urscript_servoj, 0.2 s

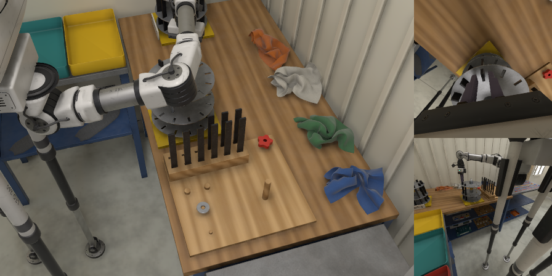R joints 7 101 -85 96 -78 93 17, 629 350 1045, 0 0 -100, 95 -30 0, 24. Torso joints 686. Base. Camera 616 -812 1987, 4 64 -77, 100 -7 0
servoj([0.1241, 1.7707, -1.4888, 1.6812, -1.3665, 1.6280, 0.3016])
rq_move(198)
set_torso([0.686])
set_base([0.000, 0.000, 0.0000])

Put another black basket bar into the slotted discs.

servoj([0.1752, 1.8038, -1.4521, 1.6992, -1.3271, 1.6548, 0.3484])
set_base([0.000, 0.000, -0.0003])
